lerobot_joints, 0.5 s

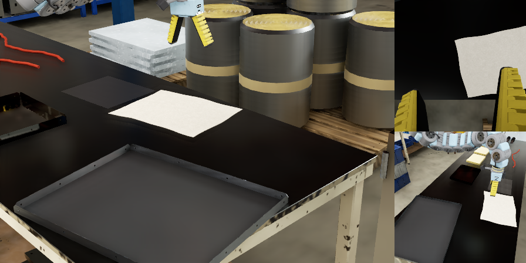R joints 28 11 -31 21 -61 -39 -35, 668 -26 268, 3 -5 -100, -22 97 -6, 92. Torso joints 462. Camera -416 -1233 729, 62 67 -41, 73 -68 -2
{"j1.pos": 27.8, "j2.pos": 10.7, "j3.pos": -31.1, "j4.pos": 21.0, "j5.pos": -61.3, "j6.pos": -38.8, "j7.pos": -35.3, "grip.pos": 100, "t1.pos": 462.2}

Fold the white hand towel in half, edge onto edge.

{"j1.pos": 32.2, "j2.pos": 10.1, "j3.pos": -33.7, "j4.pos": 21.3, "j5.pos": -65.1, "j6.pos": -39.3, "j7.pos": -36.8, "grip.pos": 100, "t1.pos": 458.3}
